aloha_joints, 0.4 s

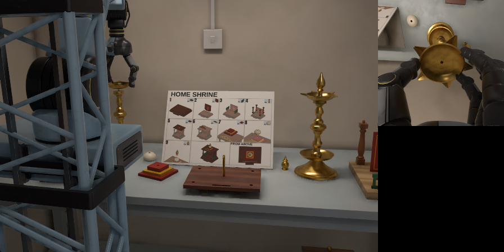R joints -6 37 16 83 -10 61 -71, 779 222 306, 0 2 -100, -9 100 2, 114, tips 0 -54 179, 30 45 182, 0 84 178, -30 44 183. Torso joints 555. Camera -702 -481 521, 93 26 -25, 26 -96 -2
[-0.109, 0.645, 0.280, 1.456, -0.171, 1.060, -1.241, 0.75, 0.000, -0.054, 0.179, 0.030, 0.045, 0.182, 0.000, 0.084, 0.178, -0.030, 0.044, 0.183, 0.555]

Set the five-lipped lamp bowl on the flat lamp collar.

[-0.110, 0.642, 0.280, 1.461, -0.171, 1.058, -1.239, 0.66, 0.000, -0.041, 0.179, 0.030, 0.035, 0.181, 0.000, 0.085, 0.178, -0.030, 0.035, 0.182, 0.555]
